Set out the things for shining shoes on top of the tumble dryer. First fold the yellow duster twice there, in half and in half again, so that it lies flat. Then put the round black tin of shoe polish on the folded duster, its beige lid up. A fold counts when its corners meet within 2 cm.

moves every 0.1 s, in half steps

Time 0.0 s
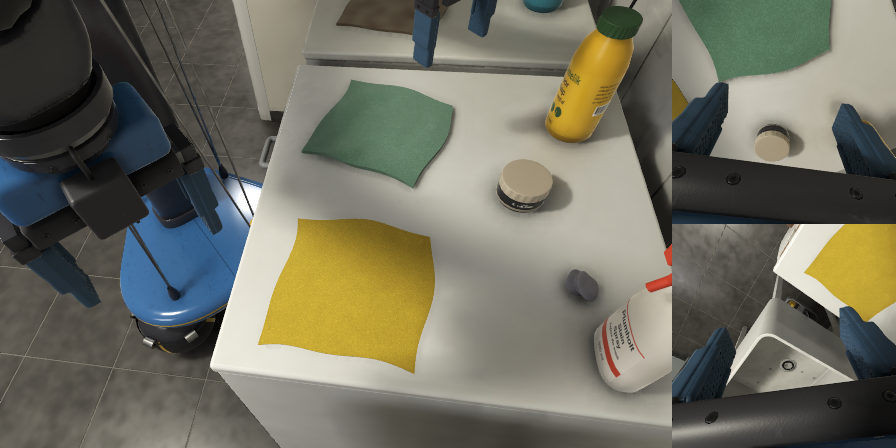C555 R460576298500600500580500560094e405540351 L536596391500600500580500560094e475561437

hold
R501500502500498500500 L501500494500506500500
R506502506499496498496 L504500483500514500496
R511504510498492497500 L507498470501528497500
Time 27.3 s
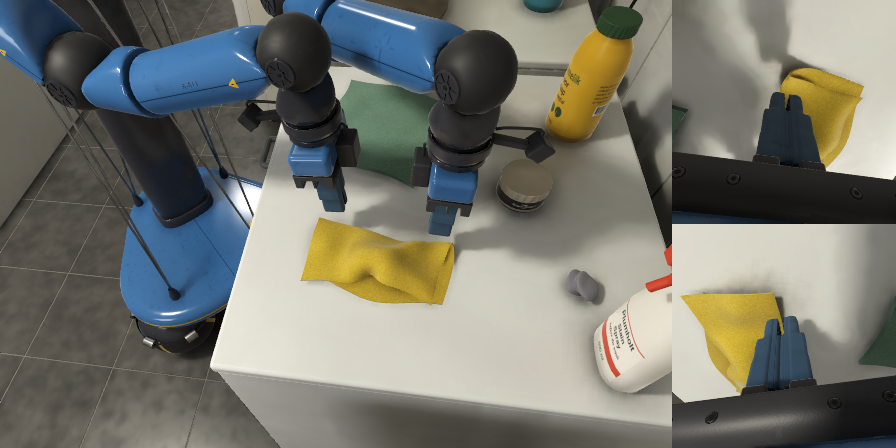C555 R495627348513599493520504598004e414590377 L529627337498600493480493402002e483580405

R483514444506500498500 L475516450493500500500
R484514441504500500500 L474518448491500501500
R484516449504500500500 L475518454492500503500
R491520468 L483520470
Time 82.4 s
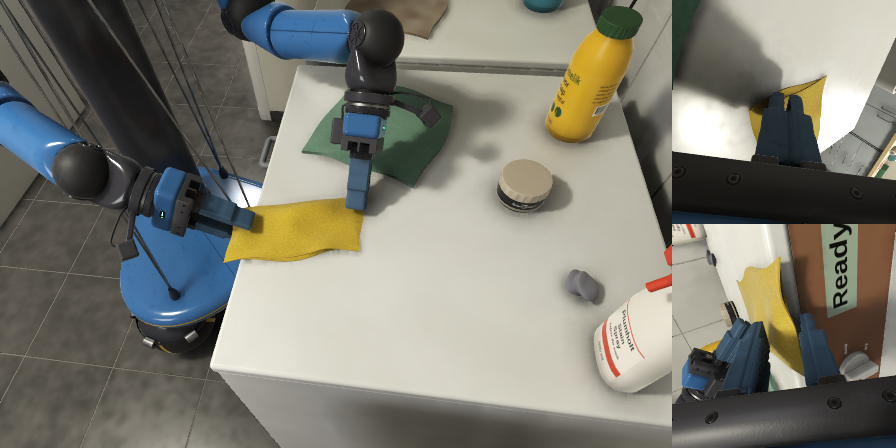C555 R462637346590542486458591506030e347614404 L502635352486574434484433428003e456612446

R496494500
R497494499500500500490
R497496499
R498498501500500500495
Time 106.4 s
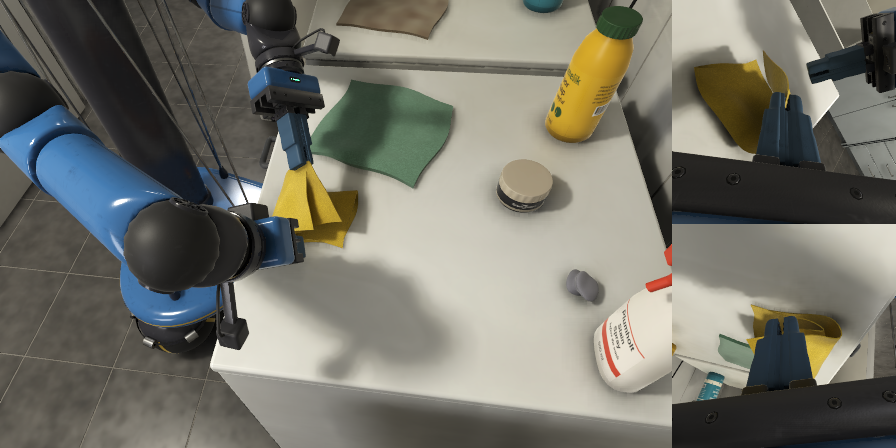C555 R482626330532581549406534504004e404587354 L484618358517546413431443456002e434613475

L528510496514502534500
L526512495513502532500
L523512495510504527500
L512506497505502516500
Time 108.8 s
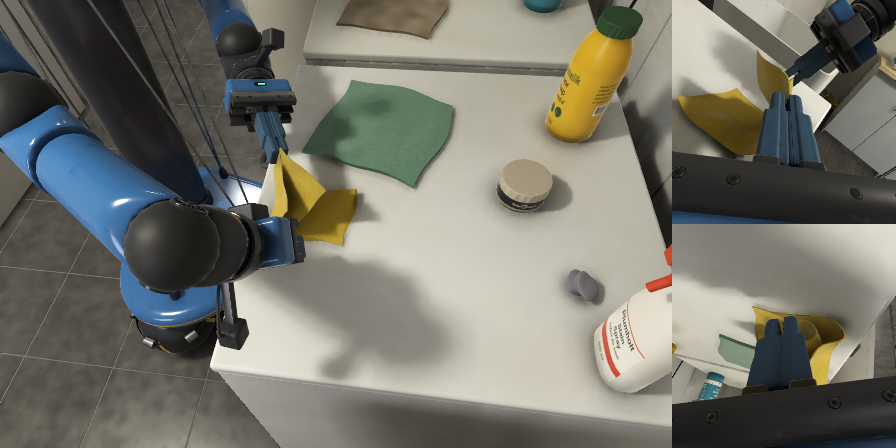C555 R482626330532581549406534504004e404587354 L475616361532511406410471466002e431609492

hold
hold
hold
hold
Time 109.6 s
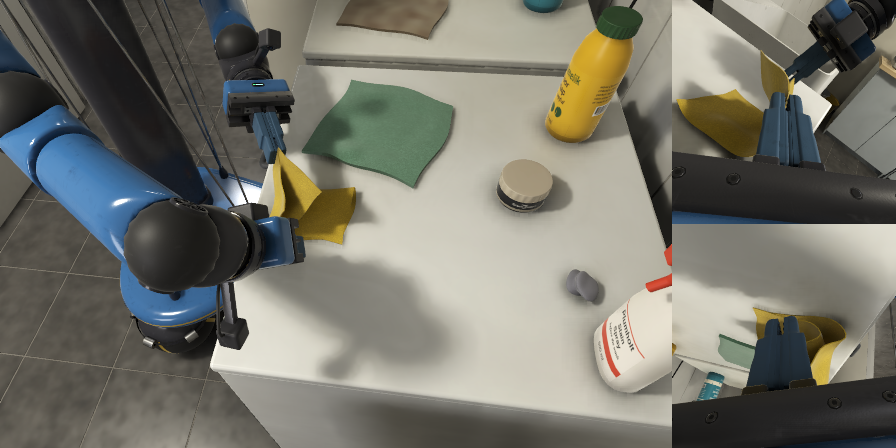C555 R482626330532581549406534504004e404587354 L475616361532511406410473466002e431609493

hold
hold
hold
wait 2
R502498503494496502524
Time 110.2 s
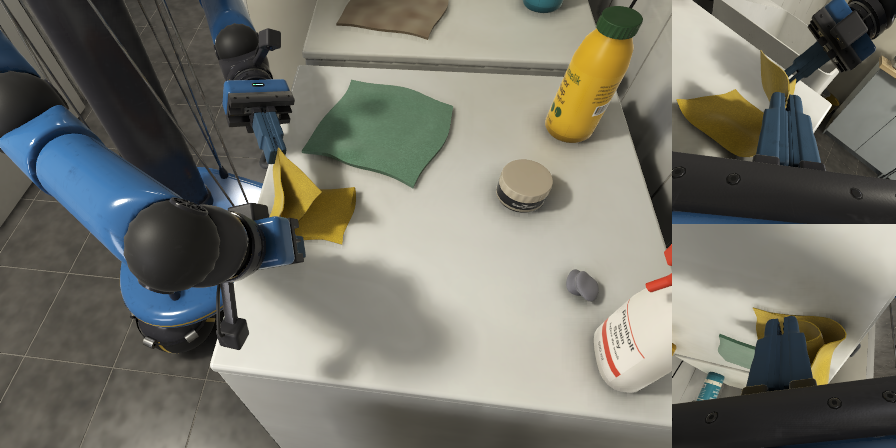C555 R482626330531582548406534504004e404587354 L475616361532511406410473466002e431609493

R505496504488492503540
R510494505485488502540
R510494505483488504540
R510494505482488505540
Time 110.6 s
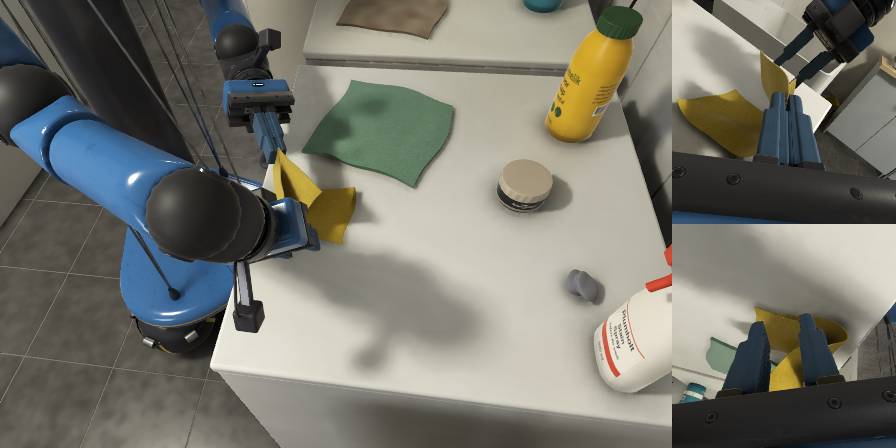C555 R484625331525588541405531492036e407586356 L475616361532511406410473466002e431609493

R509494504482488505540
R509494504483486504540
R510494505483486504535
R509494506482488505500
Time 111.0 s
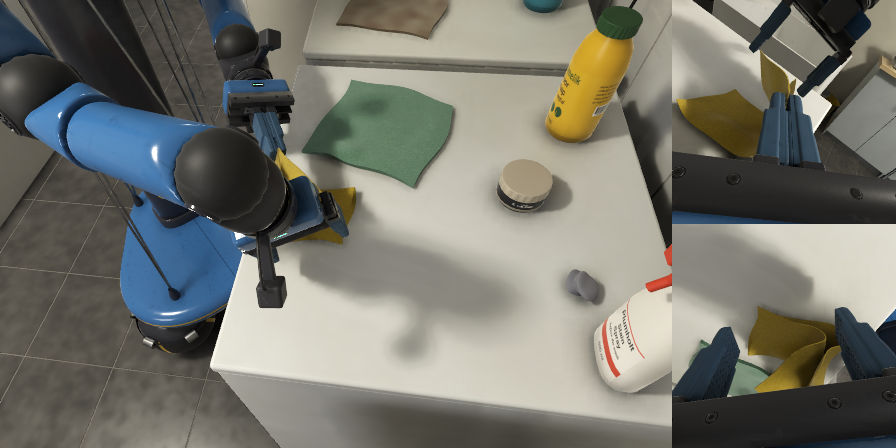C555 R486624332519593531406526478093e410585358 L475616361532511406410473466002e431609493

R508494509483490504500
R503496519488492503500
R497496528491494501500
R491498534496496500500
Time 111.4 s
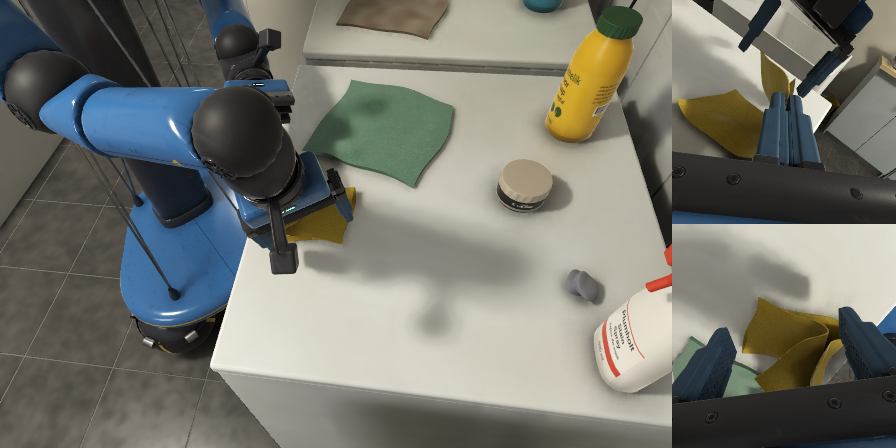C555 R486623337516596523407523471093e411586363 L475616361532511406410473466002e431609493

R489500538
R488500536
R489500531
R494500520
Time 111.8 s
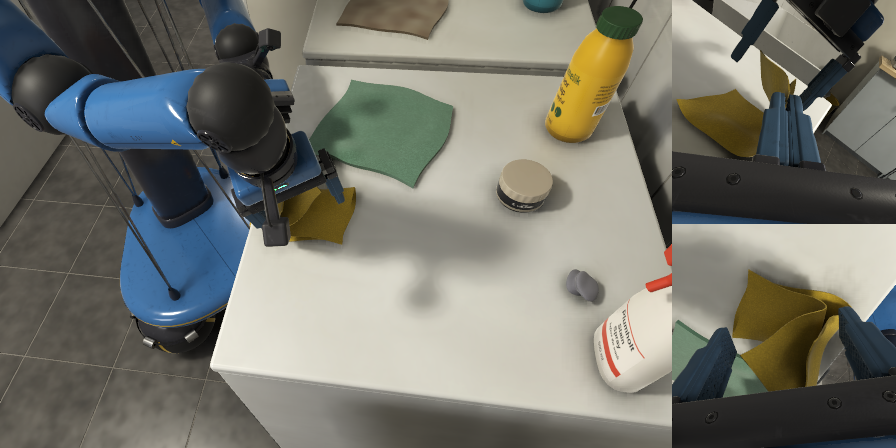C555 R484623344516596523407523470093e408591367 L475616361532511406410473466002e431609493

hold
hold
R499500498500500500481
hold
hold
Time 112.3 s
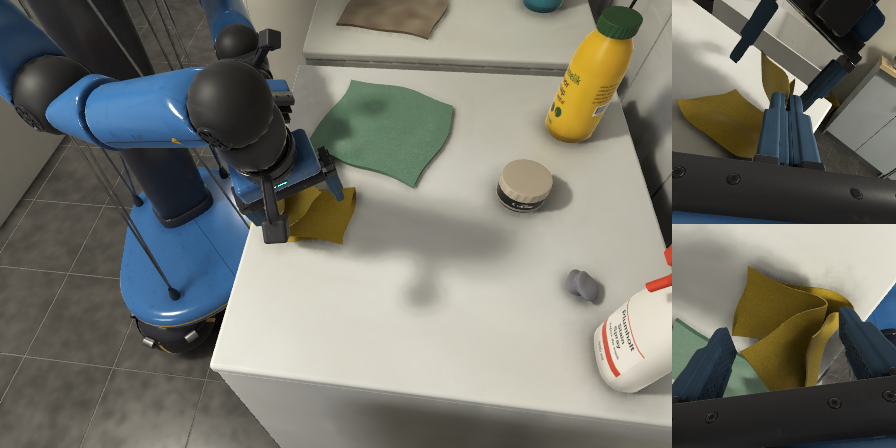C555 R484623344516596523407523470093e408591368 L475616361532511406410473466002e431609493

hold
hold
hold
R500500500500500500481
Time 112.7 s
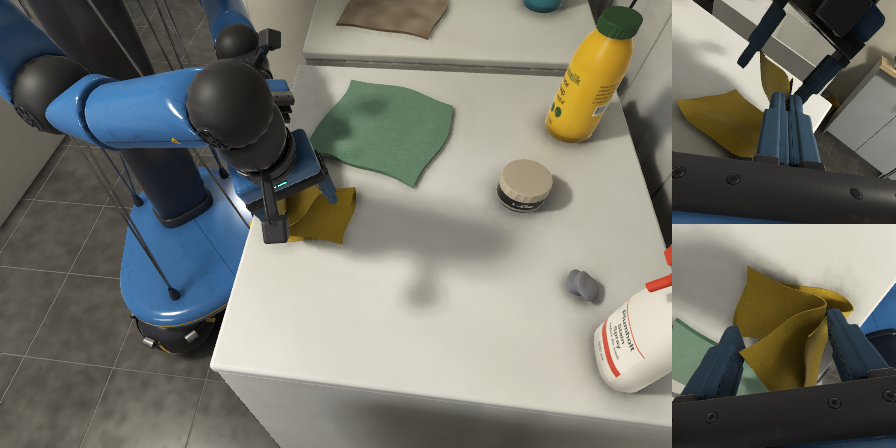C555 R484623344516596523407523470074e408591368 L475616361532511406410473466002e431609493

hold
R497500499
hold
hold
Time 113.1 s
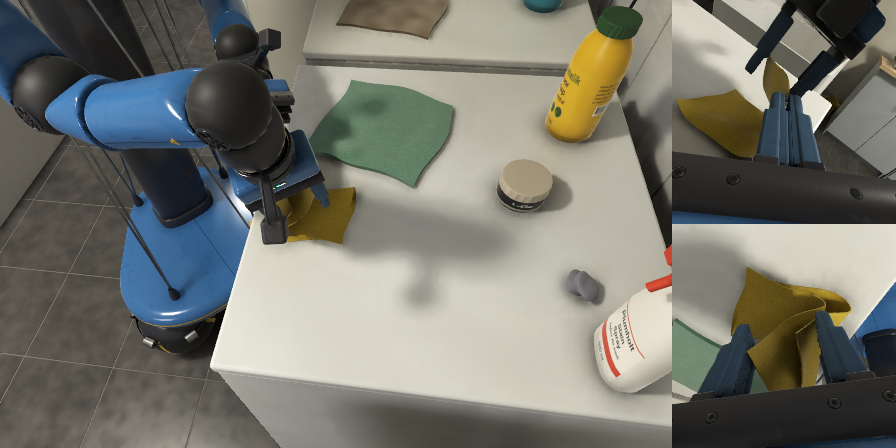C555 R483623344516596523407523470055e408591368 L475616361532511406410473466002e431609493

R500498500500500500490
R500498500500500500490
R498500501500500500490
R498500501500500500490
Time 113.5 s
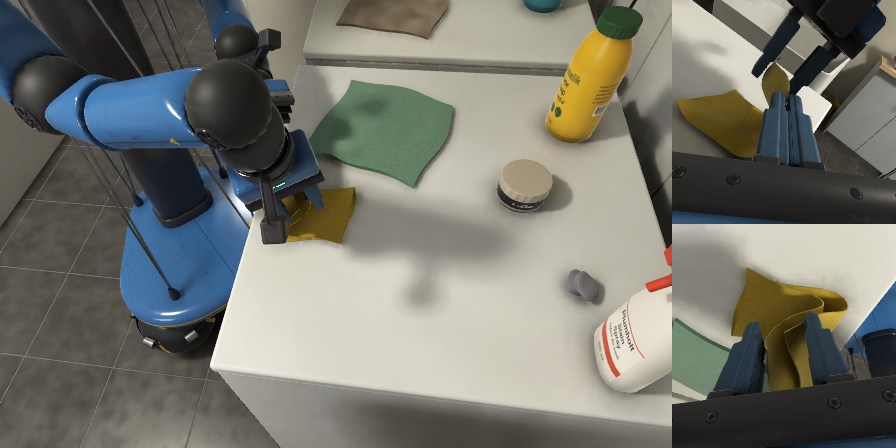C555 R483623344516596523407523470038e408592368 L475616361532511406410473466002e431609493

R500500500500500500503
R500498500
hold
hold
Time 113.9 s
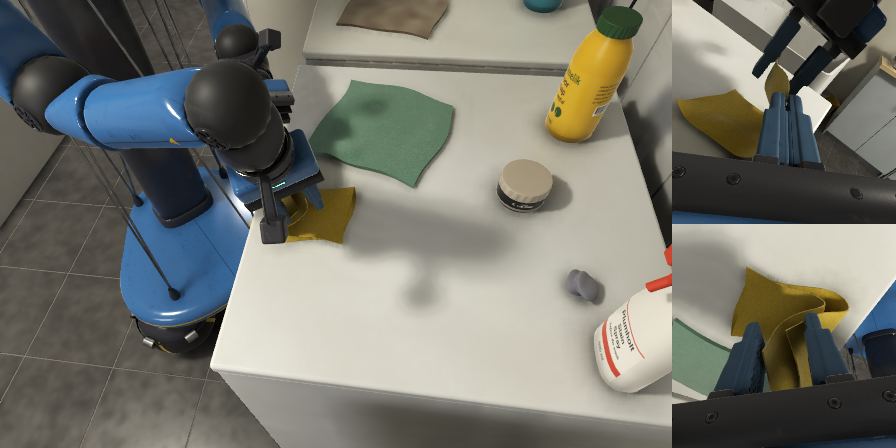C555 R483623344516596523407523470038e408592368 L475616361532511406410473466002e431609493

R500500500500500500490
R498500501500500500490
R497500499500500500490
R499500498500500500490
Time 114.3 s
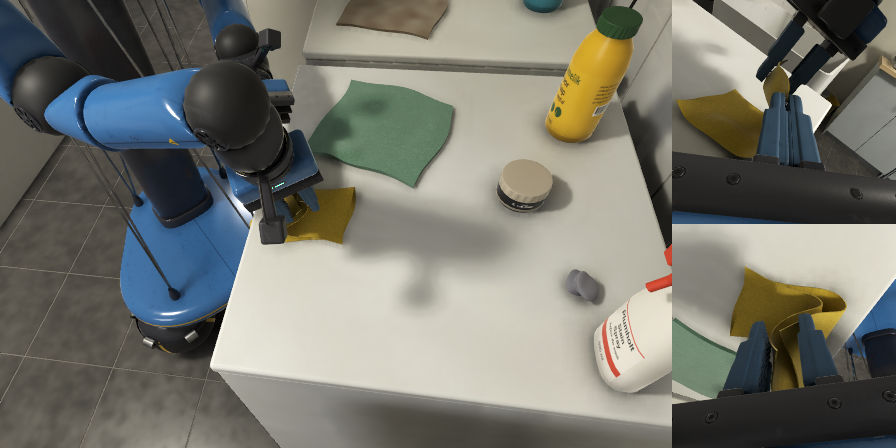C555 R483623344516596523407522470028e407592368 L475616361532511406410473466002e431609493

R500498500
hold
R500500500500500500492
R500500500500500500490
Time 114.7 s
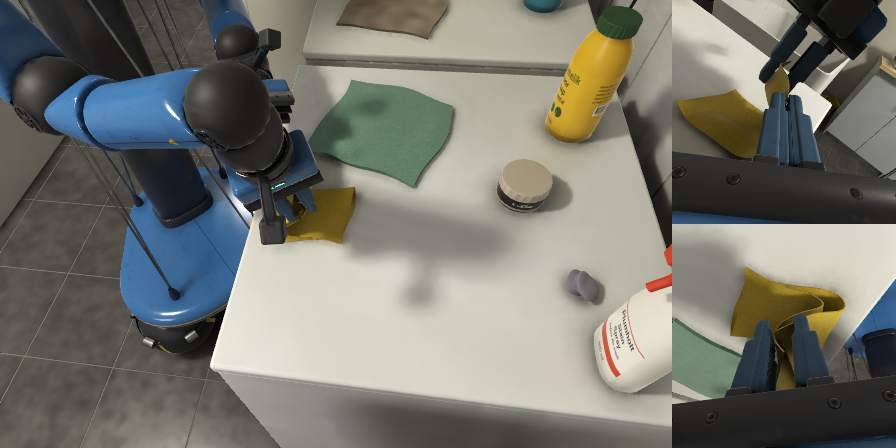C555 R483623344516596523407522470013e408592368 L475616361532511406410473466002e431609493

hold
hold
R498500501
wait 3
R490496499499512498500
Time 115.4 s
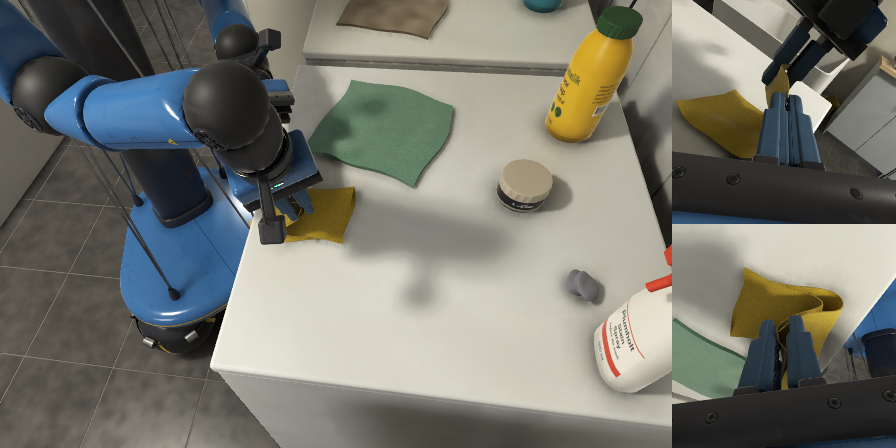C555 R483623344516596523407523470012e407592368 L475616361532511406410473466002e431609493

R479494501498526497500
R475496502497532495500
R475496502497532495500 L498498501
R477496501497530495500
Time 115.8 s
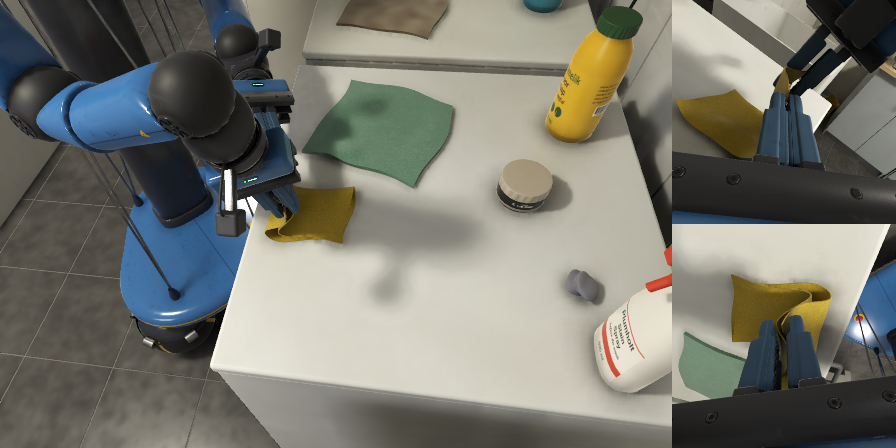C555 R479622344523596518404525488012e401598371 L475616361532511406410473466002e431609493

R477496501497530495500
R478496502498530497500
R479496501498528497500
R487496501499516498500
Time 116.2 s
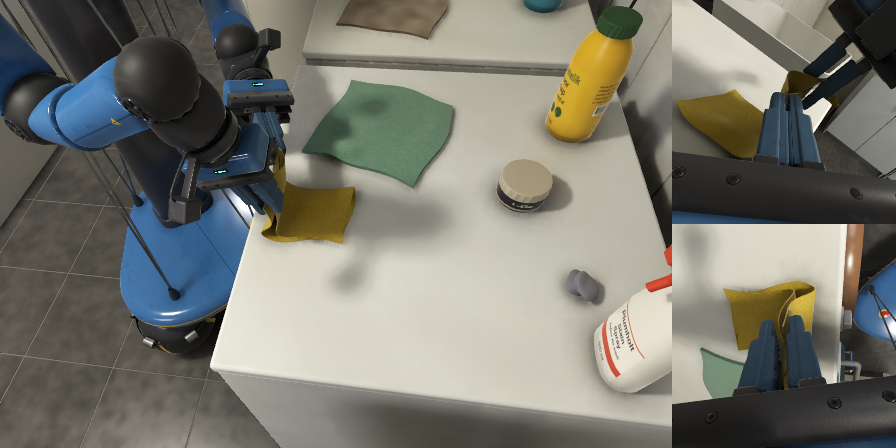C555 R473621344530595508405529512012e394602375 L475616361532511406410473466002e431609493

hold
R500500500500500500500
hold
hold
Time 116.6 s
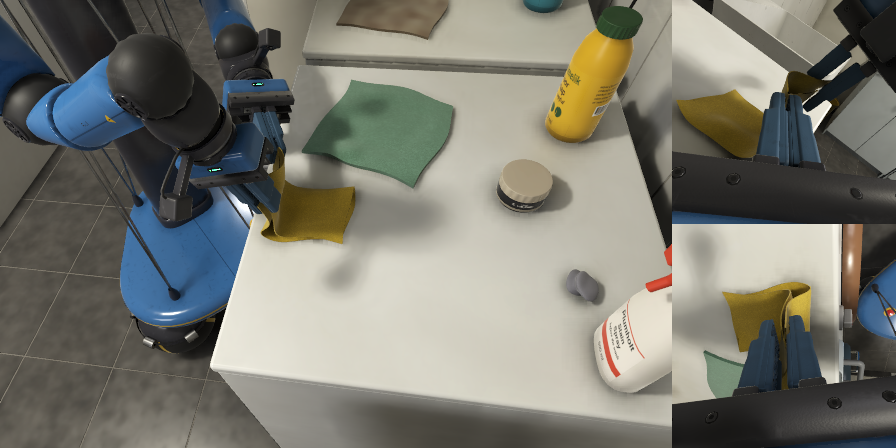C555 R473621344530595508405529514012e394603375 L475616361532511406410473466002e431609493

L498492501
L498486501
L498484501
L497484499
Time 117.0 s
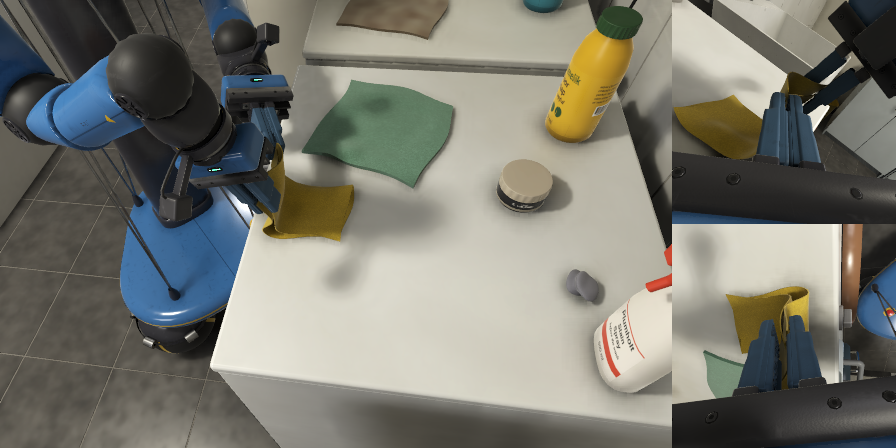C555 R472621344530595508405529514012e394603375 L474614361532511406410473466002e431609493

hold
L500496500
hold
hold
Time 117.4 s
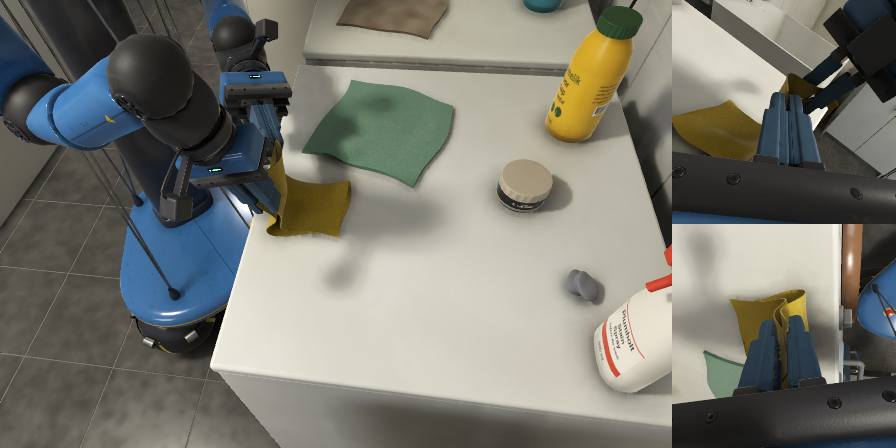C555 R472621344530595508405529514012e394603375 L474613361532511406410473466002e431609493

hold
R496500500500500500532
R491502501 L501502502
R492508503503502501500 L501504502
R497514502505504504500 L501504502
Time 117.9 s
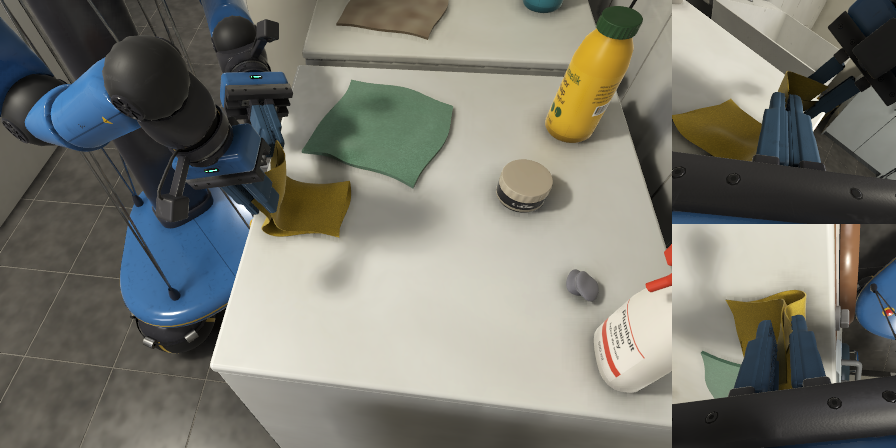C555 R471622345530595508405529515024e393603375 L474613362532511406410473466002e431609493

R501522502504502507500 L501504502
R502530503504500510500 L502504503
R503536505502502511500 L502504503
R503536505502502511500 L501504502
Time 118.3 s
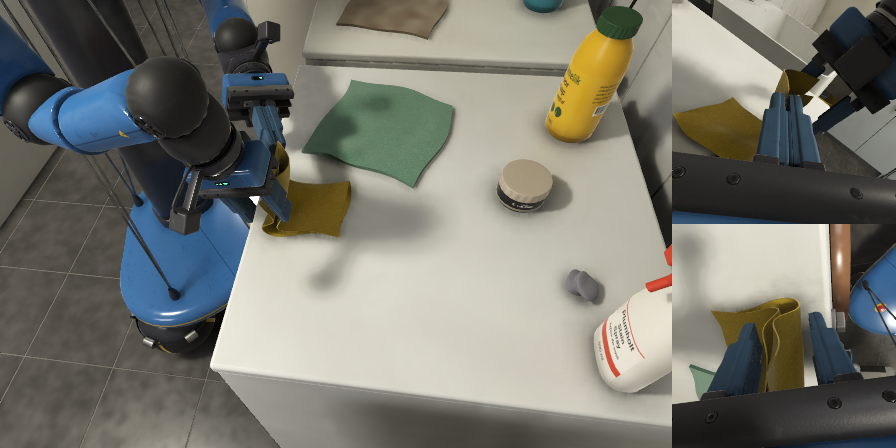C555 R472628345524597511404522517044e394603375 L475614362532511406410473466002e431609493

R503534505504500510500 L501504502
R502530503503500508486 L501504502
R501518502502502506500
R500506500501502502474
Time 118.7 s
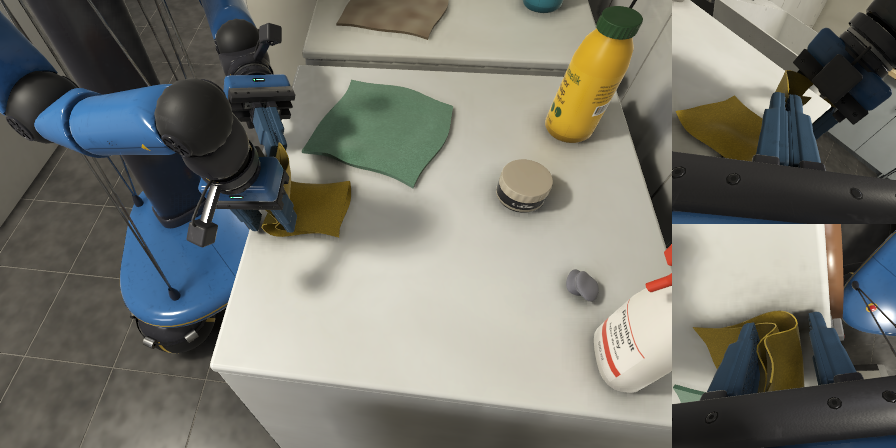C555 R472634346518598513403515518044e395602375 L475615362532511406410473466002e430609493

R500502500
hold
hold
R500500500500500500491
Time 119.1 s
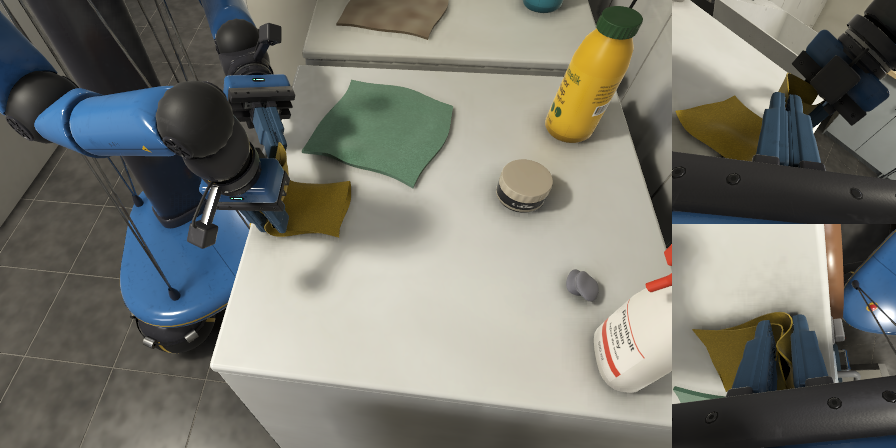C555 R472635346518598513403516518018e395602375 L475615362532511406410473466002e430609493

hold
hold
R500500500
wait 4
R500488500499500498500
